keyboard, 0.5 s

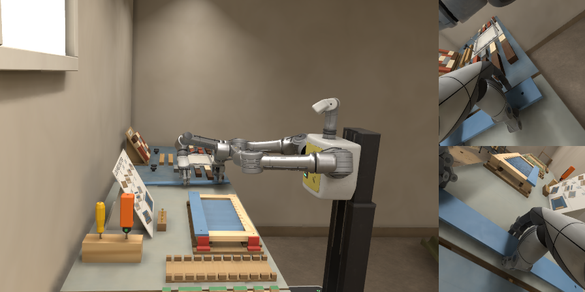R -151 610 2077, 6 100 0, 14 -1 -99, 47, tips 13 18 134, 26 81 135, 7 81 135, -11 44 64. L 36 601 2104, 0 100 0, 18 0 -98, 30, tips 15 -19 122, 17 -82 124, 7 -49 69, -11 -47 61. Base. Camera 1475, 1 18 98, 100 -6 0

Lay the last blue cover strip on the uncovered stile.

R> x15 ring 0 1 -3 L> r28 s10 z10 thumb -2 6 7 index -1 -8 6 middle 0 2 10 ring 0 3 9
